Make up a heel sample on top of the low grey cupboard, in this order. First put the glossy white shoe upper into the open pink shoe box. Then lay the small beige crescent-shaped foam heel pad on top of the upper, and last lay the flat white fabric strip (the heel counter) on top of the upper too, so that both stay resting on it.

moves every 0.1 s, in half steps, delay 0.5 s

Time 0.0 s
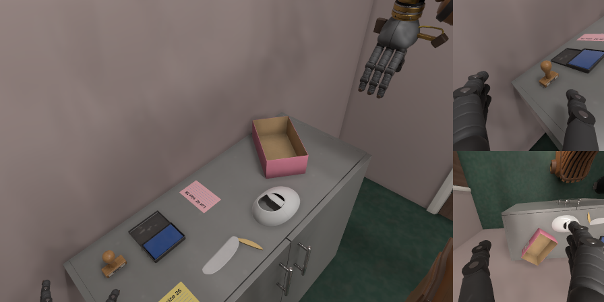C542 R594600424500600500429500429126t500425645i523574647m500574647r477574647e658568374 L406676326474530592591538513126t500576645i523426647m500426647r477426647e483660213

hold
R500494500e500494500 L500494500
R500480500e500482500 L500480500e500482500
R500464498e500462498 L500464500e500468500
R500452498e504428493 L500454498e498460498
R500448500e504416489 L500450498e498458498
R500452500e501434494 L500452498e498458498
R500458500e500456500 L500458500e500460500
R500462500e500466502 L502462502e500460500
R500472500e498498510 L502470502e503462503
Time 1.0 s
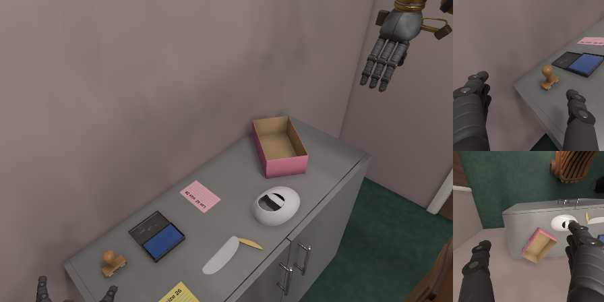C542 R593594424500600500429500429126t500425645i523574647m500574647r477574647e658564374 L406671326474530592591538513126t500576645i523426647m500426647r477426647e483656213

R500486500e495524513 L500484500e503474503
Re496518507
hold
hold
hold
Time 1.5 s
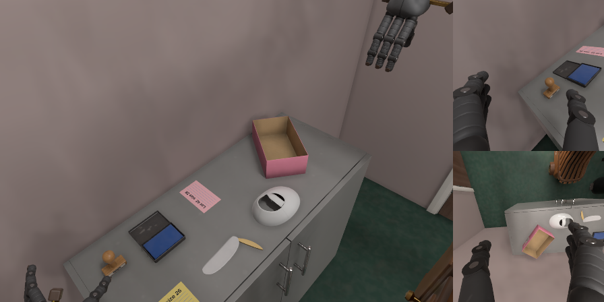C542 R594582424500600500429500429126t500425645i523574647m500574647r477574647e658547373 L406659326474530592591538513126t500576645i523426647m500426647r477426647e483644213

hold
R500500500
R496504499500498502500
R488506497499494506500e495510503
R480510496496490507500
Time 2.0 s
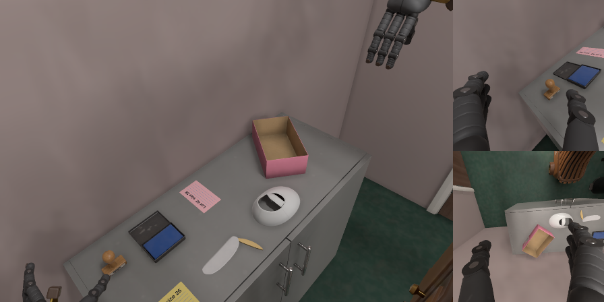C542 R593581424500600500429500429126t500425645i523574647m500574647r477574647e658550374 L406658326474530592591538513126t500576645i523426647m500426647r477426647e483641213

R477514495496488509500e500508500
R471518492495484513500e496540509
R463522492494480517500e497530505
R457526491493480521500e492522507
R450526487493478523500e497526503
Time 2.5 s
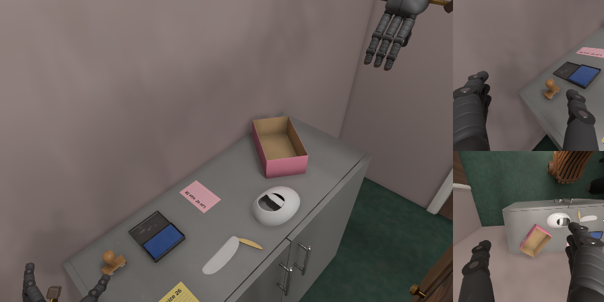C542 R591582424497600499432497427126t500425645i523574647m500574647r477574647e657551374 L406658326474530592591538513126t500576645i523426647m500426647r477426647e483641213

R444526484494476527500e492526507
R441526481493474531500e492530507 L500500498
R437524478493474533500e495534503
R433522477494474536500e495536503
R430522475495474540500e493538503
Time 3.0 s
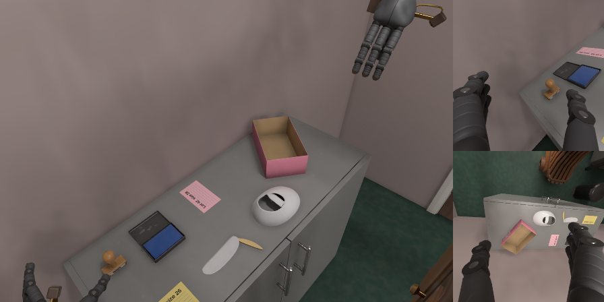C542 R581588422482598492447484417126t500425645i523574647m500574647r477574647e657555375 L406658326474530592591538513126t500576645i523426647m500426647r477426647e483641213

R426518474497476544500e494540501
R426512472498478547500e492540498
R426506474498480549500
R427504476499484553500
R430500481500490555500
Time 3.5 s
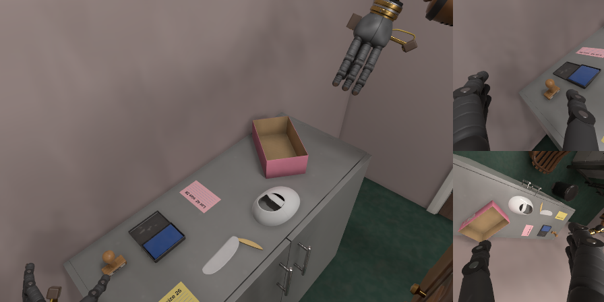C542 R563595415457588479477466409126t500425645i523574647m500574647r477574647e655564377 L406658326474530592591538513126t500576645i523426647m500426647r477426647e483641213

R436496484503496554500
R441492491503502554500
R447492499503508554500
R453494508505514552500
R459498518504522548500
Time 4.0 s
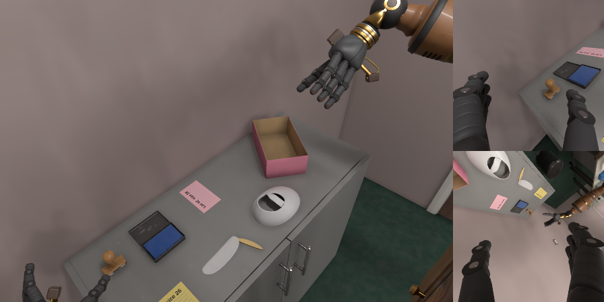C542 R542597408427559466512463408126t500425645i523574647m500574647r477574647e652578376 L406658326474530592591538513126t500576645i523426647m500426647r477426647e483641213

R468502526503528544500
R479510532504534540500
R488520538503540533500
R496534546501544525500
R504548550499548516500
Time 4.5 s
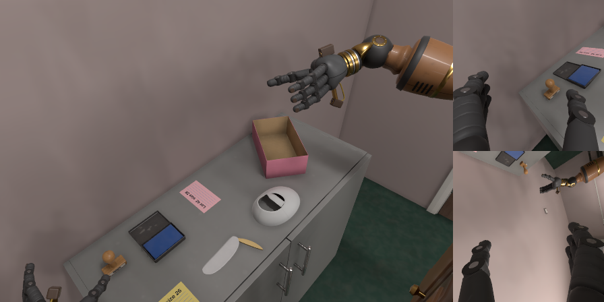C542 R526595407405517473522476406126t500425645i523574647m500574647r477574647e650592372 L406658326474530592591538513126t500576645i523426647m500426647r477426647e483641213

R511562552496552507500
R518576549492552500500
R525586546490550492500
R528594541487548485500
R528598533482544480500
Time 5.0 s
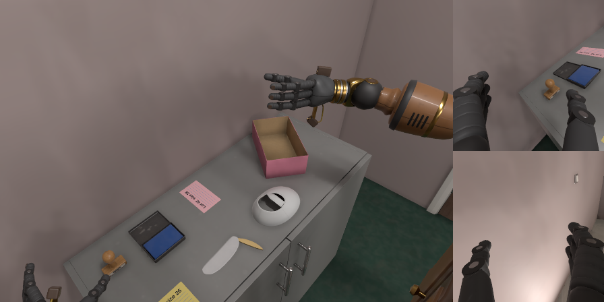C542 R522600419401487510493481402126t500425645i523574647m500574647r477574647e648607363 L406658326474530592591538513126t500576645i523426647m500426647r477426647e483641213

R527596524479538475500
R525592518477532473500
R520586511475526474500
R515578505473522474500
R510568500473518474500
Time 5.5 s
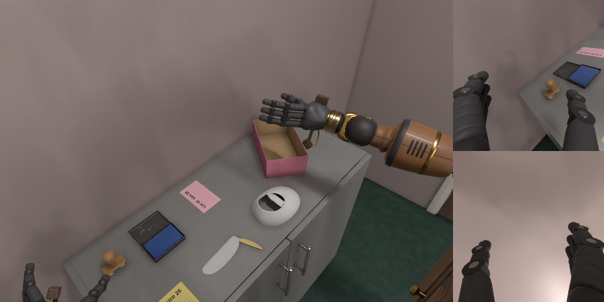C542 R529624433416496555448475418126t500425645i523574647m500574647r477574647e645621350 L406658326474530592591538513126t500576645i523426647m500426647r477426647e483641213

R503558495473514476500
R496552489470510477500
R493544484470506479500
R491536477469502481500
R486530472471498481500
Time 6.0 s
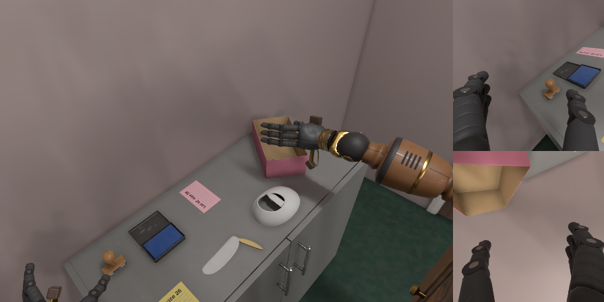C542 R535649437437530571423475442126t500425645i523574647m500574647r477574647e639630342 L406658326474530592591538513126t500576645i523426647m500426647r477426647e483641213

R482526470471496483500
R481522465471492483500
R480516461472490486500
R481510457474488486500
R481508455474486486500
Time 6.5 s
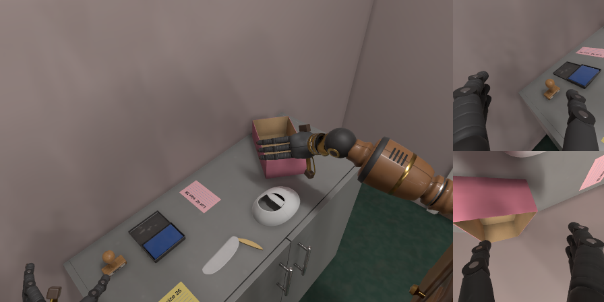C542 R533663433450560562415477453126t500425645i523574647m500574647r477574647e629635341 L406658326474530592591538513126t500576645i523426647m500426647r477426647e483641213

R481504455476484489500
R481500455477484491500
R483496455477484491500
R485494458479484491500
R487492458481482492500
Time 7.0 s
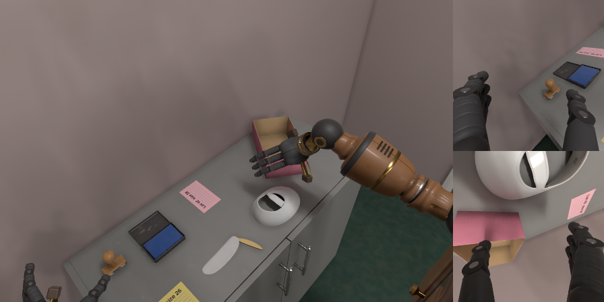C542 R528668421456580540416478451126t500425645i523574647m500574647r477574647e618638342 L406658326474530592591538513126t500576645i523426647m500426647r477426647e483641213

R488490461483482492500
R489490465485484495500
R491490467487484495500
R492490470489486496500
R493488474488488497500
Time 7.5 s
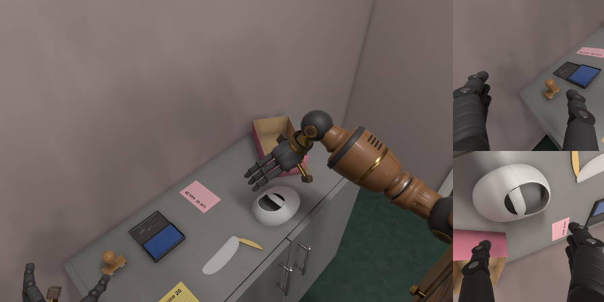C542 R523668408459590516422474443126t500425645i523574647m500574647r477574647e610639344 L406658326474530592591538513126t500576645i523426647m500426647r477426647e483641213

R494488478490488498500
R496490481493490496500
R497492485495492497500
R498494489496494499500
R500496492496496499500
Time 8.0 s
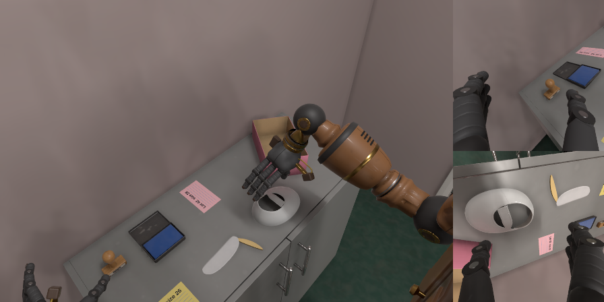C542 R521666398463593498430470436126t500425645i523574647m500574647r477574647e603639345 L406658326474530592591538513126t500576645i523426647m500426647r477426647e483641213

hold
hold
R498502498t500501500i500499500m500499500r500499500
R497516495t500509500i500491500m500491500r500491500
R493530492t500512500i500488500m500488500r500488500
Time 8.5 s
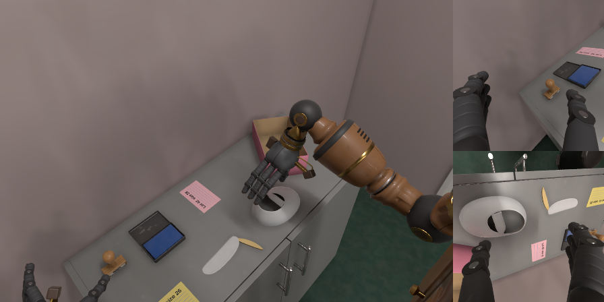C542 R520664394465593490434468432126t500425645i523574647m500574647r477574647e600639345 L406658326474530592591538513126t500576645i523426647m500426647r477426647e483641213

R491536492500502500500t500511500i500489500m500489500r500489500
R491540492t500508499i500490499m500490499r500490499
R491540492500502500500t500507500i500489500m500489500r500489500
R493540492t500506500i500489500m500489500r500489500
R492538490500502500500t500507500i500488500m500488500r500488500
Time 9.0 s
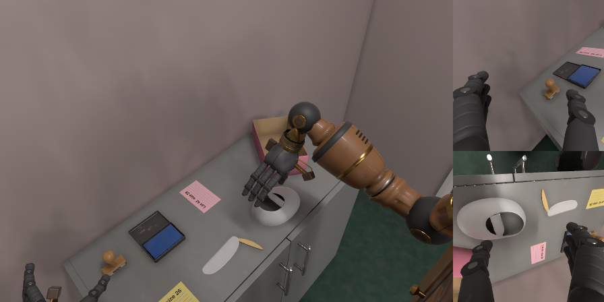C542 R519666393465593489435468432121t500430646i523568647m500568647r477568647e599639345 L406658326474530592591538513126t500576645i523426647m500426647r477426647e483641213

R492538490t500507500i500489500m500489500r500489500
R493538492t500508499i500489500m500489500r500489500
R493540492t500509499i500488500m500488500r500488500
R493536492t500510500i500488500m500488500r500488500
R495530493t500510500i500488500m500488500r500488500
